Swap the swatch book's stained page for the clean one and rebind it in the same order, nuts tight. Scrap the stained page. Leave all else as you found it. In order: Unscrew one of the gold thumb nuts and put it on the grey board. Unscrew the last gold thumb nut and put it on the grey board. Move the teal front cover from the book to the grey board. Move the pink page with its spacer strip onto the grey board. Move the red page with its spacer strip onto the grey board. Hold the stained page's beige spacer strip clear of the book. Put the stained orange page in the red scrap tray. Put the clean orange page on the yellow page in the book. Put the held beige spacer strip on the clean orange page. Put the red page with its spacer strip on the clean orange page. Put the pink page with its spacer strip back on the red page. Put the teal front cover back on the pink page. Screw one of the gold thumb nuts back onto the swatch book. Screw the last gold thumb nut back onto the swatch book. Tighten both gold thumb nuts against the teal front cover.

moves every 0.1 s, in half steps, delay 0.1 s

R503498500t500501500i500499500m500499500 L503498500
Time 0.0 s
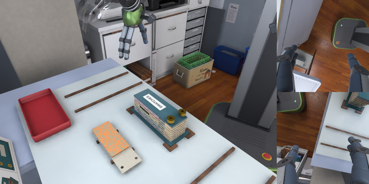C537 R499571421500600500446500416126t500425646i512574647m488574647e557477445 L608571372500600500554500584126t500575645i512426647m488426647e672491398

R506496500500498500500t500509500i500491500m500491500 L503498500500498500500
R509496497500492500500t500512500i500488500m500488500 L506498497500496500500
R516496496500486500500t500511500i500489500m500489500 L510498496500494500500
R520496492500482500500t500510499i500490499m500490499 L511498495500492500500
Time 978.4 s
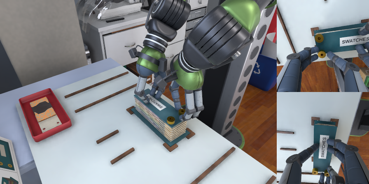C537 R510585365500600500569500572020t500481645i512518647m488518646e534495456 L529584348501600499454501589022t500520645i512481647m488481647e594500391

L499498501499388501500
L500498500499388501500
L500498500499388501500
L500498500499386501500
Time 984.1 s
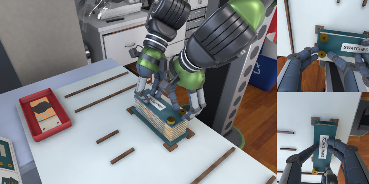C537 R510585365500600500569500572020t500481645i512518647m488518646e534495456 L529584348502600500433502574022t500520646i512481647m488481647e596501393

L499498499499388501500
L499498499499388501500
L500500500499386501500
L500498500497408503500
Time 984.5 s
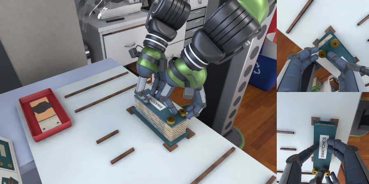C537 R510585365500600500569500572020t500481645i512518647m488518646e534495456 L529584347502600501401502513021t500520646i512481647m488481646e604501401

L499498501497446503500
hold
hold
Ri500504501
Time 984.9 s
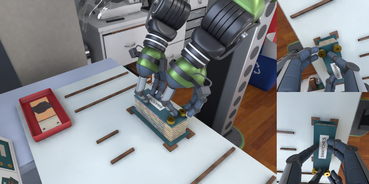C537 R510585365500600500569500572020t500481645i512518647m488518646e534495456 L529584347501600501402501481021t500520646i512481647m488481646e608501404

hold
Lt500495500i500505500m500504500
hold
Lt500495500i500505500m500504500
Lt500497500i500504500m500504500
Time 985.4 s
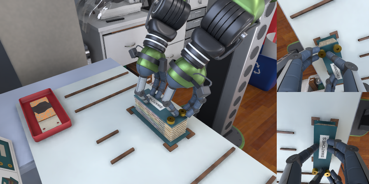C537 R510585365500600500569500572020t500481645i512518646m488518646e534495456 L529584347501600501402501481014t500516646i512484647m488484646e608501404

Lt500498499i500502499m500501500
Ri500503502
Lt500496499i500504499m500502500
hold
L500498503500514500500m500502499
L500498503500540500500
L501500504500564500500
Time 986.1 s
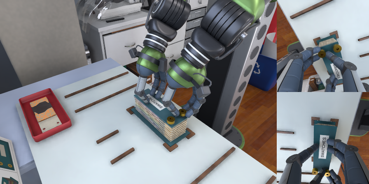C537 R510585365500600500569500572020t500481645i512518647m488518646e534495456 L529584347501600501401501483012t500515646i512485647m488486647e608501404

L501500504500576500500
L501500504500580500500
L500500503500582500500
L501498504500582500500
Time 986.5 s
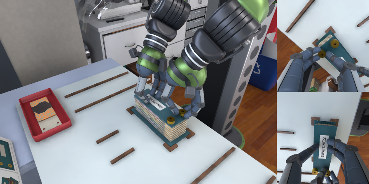C537 R510585365500600500569500572020t500481645i512518647m488518646e534495456 L529584348501600500403501525011t500515646i512486647m488486646e604501401

L503498503500580500500
L503498503501580499500
L501498501501580499500
L501498501501580499500
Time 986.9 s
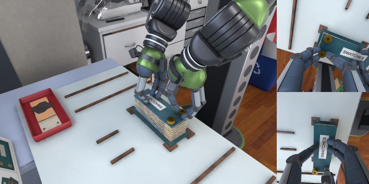C537 R510585365500600500569500572020t500481645i512518647m488518646e534495456 L529584348501600499427501569011t500515646i512486647m488486646e599501396

L503498503500580500500
L503498503500580500500
L501498501501580499500
L501498501501566499500
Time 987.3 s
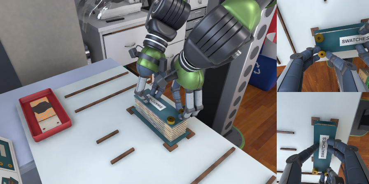C537 R510585365500600500569500572020t500481645i512518647m488518646e534495456 L530584348500600498469502595011t500515646i512486647m488486646e593500390

L501498501501538499500
hold
hold
hold
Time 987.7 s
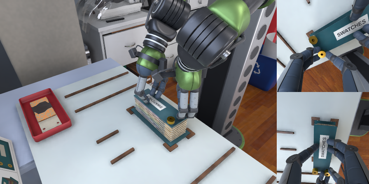C537 R510585365500600500569500572020t500481645i512518647m488518646e534495456 L530584348500600499498501600011t500515646i512486647m488486646e589499387

L501500501500500500500t500497499i500503499m500501500
Lt500499500i500501500m500501500
Lt500501500i500499500m500499500
Lt500502500i500498500m500498500
Lt500504500i500496500m500496500
L500498503t500504500i500495500m500495500
Lm500497500
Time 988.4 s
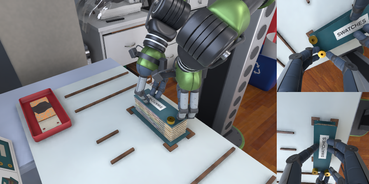C537 R510585365500600500569500572020t500481645i512518647m488518646e534495456 L530584348500600499498501600017t500518646i512483647m488484646e589499387

Lt500502499
L500500503500494500500i500500499
L499500501500462500500
L499500501500424500500
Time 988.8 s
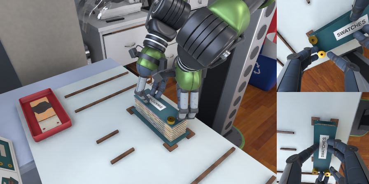C537 R510585365500600500569500572020t500481645i512518647m488518646e534495456 L530584348500600499495501600022t500520645i512480647m488482646e589499387

L500498500500398500500
L497498500499390501500
L497498500499388501500
L499498501499386501500
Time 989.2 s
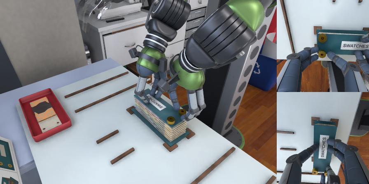C537 R510585365500600500569500572020t500481645i512518647m488518646e534495456 L529584348501600500440501580022t500520645i512481647m488482646e595500392

L500498500499386501500
L500498500499388501500
L500500500499388501500
L500500500499394501500
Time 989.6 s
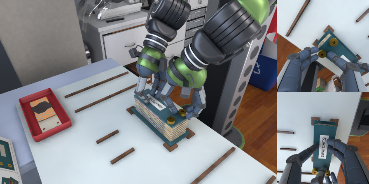C537 R510585365500600500569500572020t500481645i512518647m488518646e534495456 L529584348502600501402502522022t500520645i512481647m488482646e603501400

L499498501499426501500
hold
L499498501
L500500500497498500500
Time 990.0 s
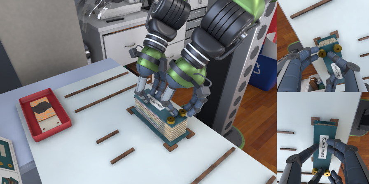C537 R510585365500600500569500572020t500481645i512518647m488518646e534495456 L529584347501600501402501481022t500520645i512481647m488482646e608501404

hold
Ri500504501
L500498503500500500500t500497500i500504500m500503500
Lt500496500i500505500m500504500
Lt500496500i500505500
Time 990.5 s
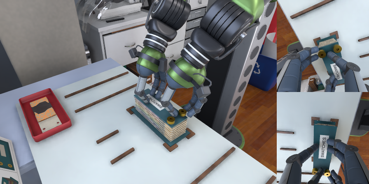C537 R510585365500600500569500572020t500481645i512518646m488518646e534495456 L529584347501600500402501481021t500520645i512481647m488482646e608501404

Lt500496500i500505500m500504500
Lt500499500i500501499m500499500
Rm500500501 Li500502499m500501500
Lt500498500i500504499m500502500
Ri500503502 Lt500498499i500504499
L501498501500504500500
L501498501500528500500
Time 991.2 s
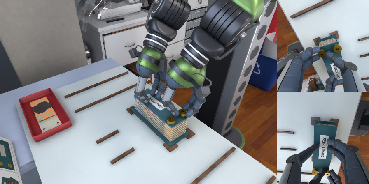C537 R510585365500600500569500572020t500481645i512518646m488518647e534495456 L529584347501600501402501481013t500515645i512485647m488486647e608501404

L500500503500554500500
L500500503500572500500
L500498503500580500500i500502500
L500498503501580501500
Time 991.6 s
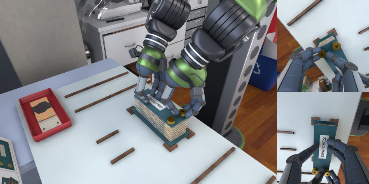C537 R510585365500600500569500572020t500481645i512518647m488518647e534495456 L529584348502600500400502507012t500516645i512486646m488487647e606501402

L500500503501580501500
L501500504501580501500
L501498504500582500500
L503498503500582500500
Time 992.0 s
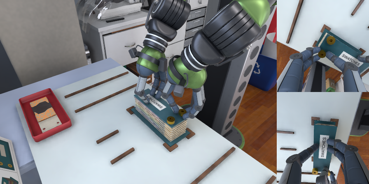C537 R510585365500600500569500572020t500481645i512518647m488518647e534495456 L529584348501600500416501554012t500515645i512485647m488487647e601501398

L503500503500580500500
L501498501501580499500
L501498501501580499500
L501498501501580499500
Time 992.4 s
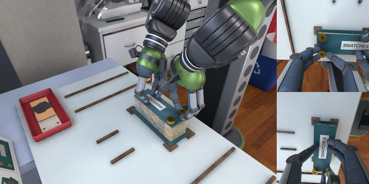C537 R510585365500600500569500572020t500481645i512518647m488518647e534495456 L530584348500600499452501588012t500516645i512485647m488487647e595500392

Ri500503501 L503498503500576500500
L501498501500552500500
hold
Rm500500499
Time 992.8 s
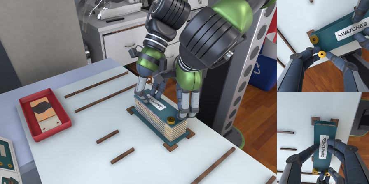C537 R510585365500600500569500572020t500481645i512518647m488518647e534495456 L530584348500600499495501600012t500516645i512485647m488487647e590499388

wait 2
Lt500499500i500502499
Lt500499500i500501500
Rm500500501 Lt500502500i500498500m500498500
Lt500503500i500497500m500497500
Lt500504500i500496500m500496500
Lt500502500
